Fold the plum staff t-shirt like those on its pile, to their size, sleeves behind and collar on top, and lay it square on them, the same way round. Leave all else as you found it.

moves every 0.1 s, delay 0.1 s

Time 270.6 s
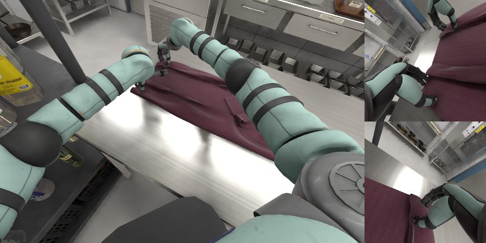C557 R487614400499600501438499578034t513516604i518562605m504563605e544565321 L467615356501600499546499411033t513483604i518437605m503437605e435571273 E476546

R500498498 L499498498t500501500
R500498498
L500499499
hold
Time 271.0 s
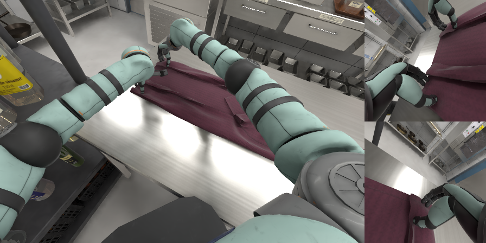C557 R487614400499600501438499578033t513516604i518562605m504563605e544565321 L467615357501600499546498411034t513484604i518437605m503437605e435572273 E476546

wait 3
R500499497m500500499 L499499499
Li500501500
L499500498
R500500498
Rm500500501 Lt500501501
Rm500501501
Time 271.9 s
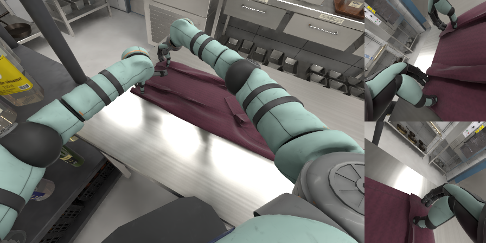C557 R487614400499600501438499578033t513516604i518562605m504562604e544565322 L467615357501600499546498411033t513484604i518438605m503437605e435572273 E476546

Rt500501500 L500500498t500495500i500503500m500501500
R500500497t501512498i500492499m500497500 L500501498t501484496i500511498m500506499
R501500496t502524493i499484496m500493498 L500501498t502473491i499518495m500510497
Rt504534486i499477492m500488496 L500500497t503470488i499521493m500512497
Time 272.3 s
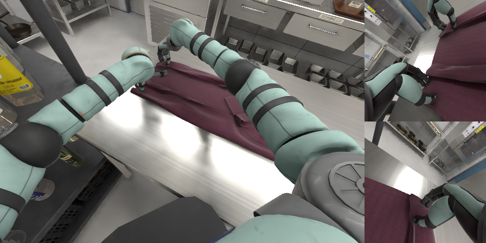C557 R487614400499600501438499578025t513522604i518559605m504561605e544565322 L467615357501600499546498411020t513475603i518444604m503441604e435572273 E476546

R501499497t503527488i499481493m500489497 Lt503477489i499517494m500510497
R501499496t502516493m500492498 L500498497t501490496i500509497m500506499
Rt502517492i500485495m500494499 L500499497t502493498m500504500
R501499496t502516493i501485495 L500500497t499517507i501492503m500494504
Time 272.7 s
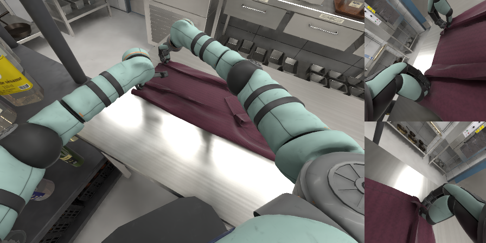C557 R488614399500600501438499578000t513538599i516550603m503551602e546565321 L467616356501600499546498411000t513458598i517453603m503452602e434572272 E476546

R501500496t503518491i501483493m500493498 L501500497t500514506i500494502m500495503
Rt502516492i500484494m501494499 L501501497i500493503m500495503
R501501497t502517491i496484493m501494498 L500501498t500504502i500496502
Rt502514493i494488495m500495499 L500501498t501493498i500503499m500501500
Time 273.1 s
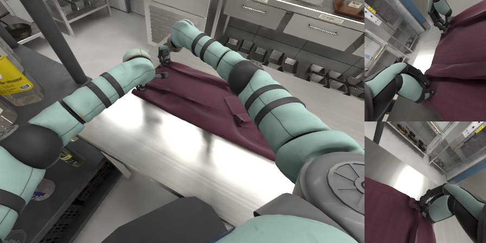C557 R488614399499600501438499578000t513540600i522546603m504548602e546566322 L468616356500600499546499411007t513469603i517449604m503449604e434573273 E476546

R501501498t504518491i497484493m500494499 Lt502481493i500511496m500506498
R501501498t505519490i500482492m500494498 L500501498t504471484i500518491m501510495
R501501497t505521488i499481491m501493497 Li499516492
R502500497t506522487i499480490m501492497 L500500497m500506498
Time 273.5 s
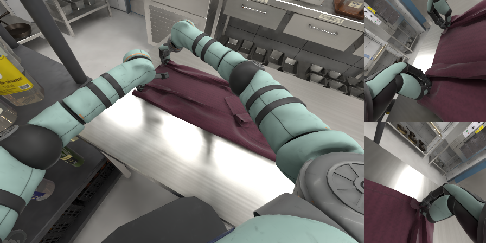C557 R488614399499600501438499578000t511540600i517547604m503547603e547566322 L468616355501600499546499411000t513455598i521456602m504454602e434573272 E476546

Lt503487492i496509496
R500498498 Lt499519510i498489506m499495504
Rt505523487i498480490 Lt499517511i499492506m500498504
Rm501491496 Li499495504
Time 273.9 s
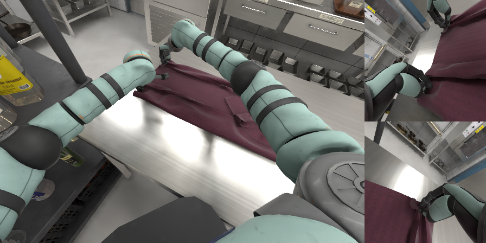C557 R489614398499600501438499578000t512540601i519547604m503547603e548566322 L468616355501600499546499411000t512450596i519459602m503457602e434573272 E476546

Ri498479489 Lt501512508i499498503m500501503
Rt505523486 L499500499t501511507i499500502m500502502
Ri498478489m500490496 Lt501509506i500502501m500503501
Lt501508504i500505499m500504500
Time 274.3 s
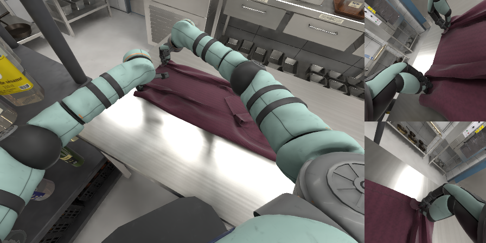C557 R489614398500600501438499578000t512540601i518547605m504547604e548566322 L468615355501600499546499411000t512451601i518456606m503458605e434573272 E476546

Lt502497499i498511496m501506498
Rt506524485 Lt504484492i496520491m501510495
Rm502490495 L500500498t506473482i495526485m502513492
Ri497478488 L500497498m501513492
L500493498t505478486i496521488m500510494
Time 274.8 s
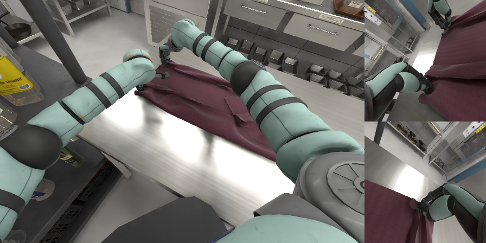C557 R489614398500600500438499578000t512540601i518546605m502546604e548566322 L468615355501600499546499411000t512452602i519459605m504462605e434573272 E476546

L499489499t503494496i498510495m500501499
L500489499500502500500t502512503i500499500m500492502
L500492497500505500500t502517504i501491501m499488503
L501494497500508500500t502517505i501493501m499489504
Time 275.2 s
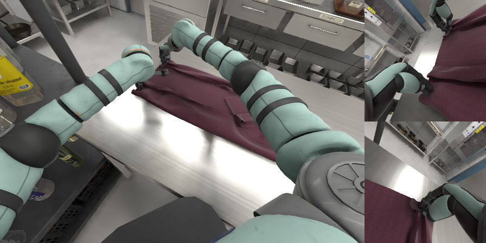C557 R489614398500600500438499578000t512540601i519546605m503546604e548566322 L468612355501600499545498411000t510450600i517461604m504466601e433572272 E476546

L502495497500509500500t501520506i501490502
L501495497500510500500t501520506m499485506
L501496497500511500500t501523506i500487503m499486505
L502496497500512500500t501521506i501488503m499488505
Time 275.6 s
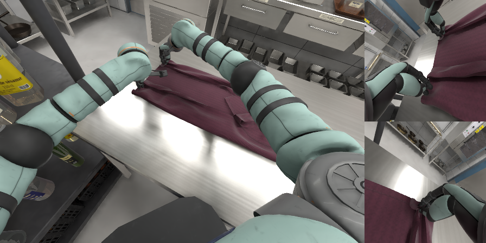C557 R489614398500600500438499578000t512540601i519546605m503546604e548566322 L469610354500600498533499405000t511451598i518461602m504465599e430572272 E476546

L501497497500512500500t501524507i501485504m499484507
L500498497500512499500t501522507i500486504m499485507
L501499497500513499500t501525507i501483504m499481507
L501500497500513500500t501523507i500485504m499485507
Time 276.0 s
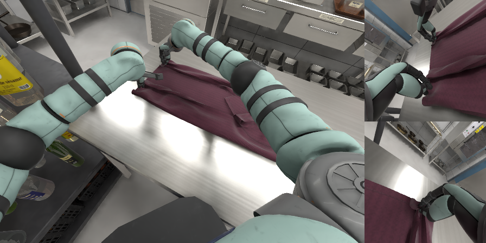C557 R489614398500600500438499578000t512540601i519546605m503546604e548566322 L470610353500600499515499401000t512452597i518461601m504465598e426572271 E476546

L501501497500512500500t501526508i501482505m499480508
L500501497500511500500t501524508i500484505m499485507
L500502497500510500500t501527508i501481505m499479508
L500502498500509499500t501525508i500484505m499484507
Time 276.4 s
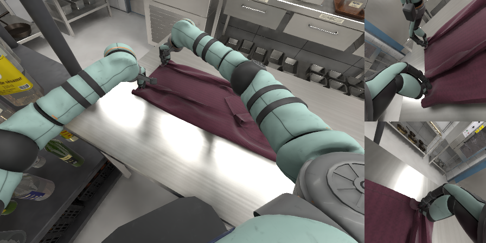C557 R489614398500600500438499578000t512540601i519546605m503546604e548566322 L470611352499600499496499400000t512452597i517461600m504464596e423573270 E476546

L500502498500508499500t501531508i501478506m499475509
L500501498500506500500t501532508i501476506m499470509
Lm499471509
Lt501533509m499473509
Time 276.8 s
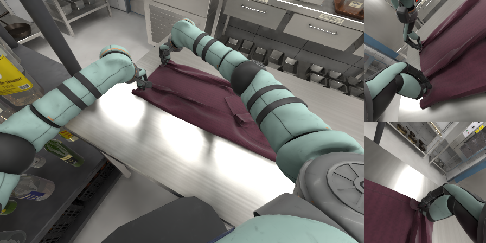C557 R489614398500600500438499578000t512540601i519546605m503546604e548566322 L470612351499600499484499401000t512452596i517461600m504462595e422574269 E476546

Lt501534509i500476506m499473511
Lm499474511
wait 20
L499495498t501528509i500481507m499479511
L499491498t501525509i501485506m499484511
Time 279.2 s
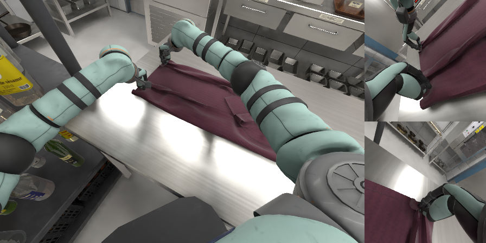C557 R489614398500600500438499578000t512540601i519546605m503546604e548566322 L470612351499600499483499401000t511452596i517460599m504460594e422574269 E476546

L500488499t501530509i501479507m499479511
L501487499t501524508i501485506m499485510
L500489498t501529508i501479506m499481509
L499492499t501533508i501477506m499475508
